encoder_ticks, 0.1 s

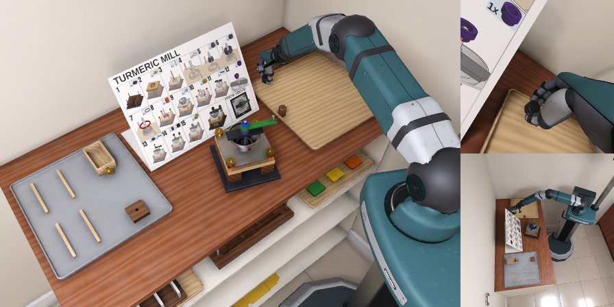R joints 81 74 60 8 0, 188 -719 50, 0 0 -100, 16 -99 0, 22, tips 15 28 124, 24 66 125, 7 65 125. Torso joints 861. Base. Camera 485 351 1029, -10 -61 -78, -99 17 -1
2971,2894,2733,2142,2047,22,15,28,124,24,66,125,7,65,125,861,0,0,2048

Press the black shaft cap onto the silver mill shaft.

2974,2807,2842,2120,2044,8,16,41,121,23,60,124,7,58,123,861,0,0,2048
